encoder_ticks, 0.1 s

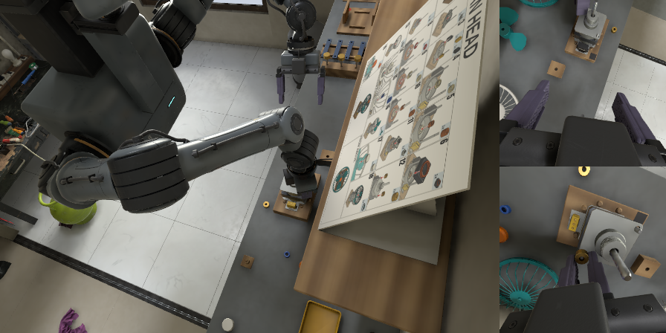R joints 122 3 -130 96 -50 28 -27, 482 -20 106, 0 0 -100, -48 88 0, 18. L joints 126 65 -113 127 -58 26 80, 414 191 218, 9 -50 -86, -98 -17 0, 94. Torso joints 457. Base. Camera 631 -364 907, -34 40 -85, 91 36 -20
3432,2081,574,3138,1480,2366,1739,18,3479,2793,757,3489,1388,2339,2956,94,457,0,0,2048

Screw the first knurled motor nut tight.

3423,2089,586,3136,1463,2360,1803,10,3479,2793,757,3489,1388,2339,2956,94,457,0,0,2048
